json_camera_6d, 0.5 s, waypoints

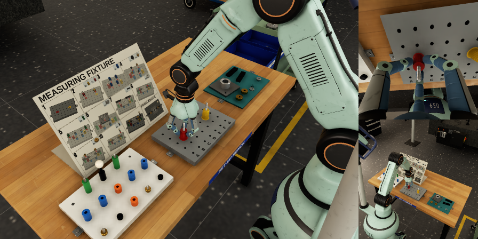R 16 40 1006, -1 73 68, 96 -17 20, 27, tips 0 -22 146, 22 7 146, -15 13 146. Base. Camera 1619, 1 -73 -69
{"arm": {"position": [0.016, 0.040, 1.006], "rotation": [-0.266, -0.659, 0.704, 0.964, -0.174, 0.202], "gripper": 0.027, "thumb": [0.000, -0.022, 0.146], "index": [0.022, 0.007, 0.146], "middle": [-0.015, 0.013, 0.146]}, "base": [0.000, 0.000, 0.000]}

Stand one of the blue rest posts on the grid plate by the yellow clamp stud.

{"arm": {"position": [-0.005, 0.013, 0.948], "rotation": [-0.564, -0.568, 0.599, 0.826, -0.379, 0.418], "gripper": 0.038, "thumb": [0.000, -0.027, 0.146], "index": [0.024, 0.013, 0.146], "middle": [-0.023, 0.014, 0.146]}, "base": [0.000, 0.000, 0.000]}
